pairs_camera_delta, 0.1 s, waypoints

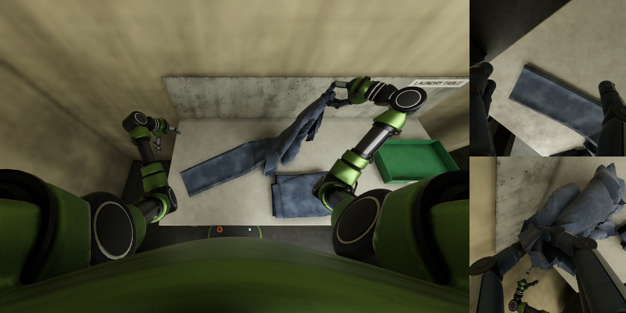R 394 -240 659, -39 -8 92, 48 84 28, 2, tips 0 -22 144, 12 -7 142, -12 1 145. L -367 -88 876, -1 45 89, 61 -70 36, 126, tips 0 75 145, 12 -74 147, -12 -74 147. Base. Head 0 63. Camera 984, 0 -45 -89

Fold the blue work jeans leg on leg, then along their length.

R: position x=-11 y=-25 z=-45 rotation rx=+5.9 ry=-5.4 rz=+0.5 grip=-1 thumb thumb_x=+0 thumb_y=+22 thumb_z=-9 index index_x=+0 index_y=-12 index_z=-7 middle middle_x=+0 middle_y=-16 middle_z=-9 | L: position x=-1 y=+0 z=+0 | base forward=+0 left=-1 turn_left=+0.1 | head pan=+0.4 tilt=-0.1
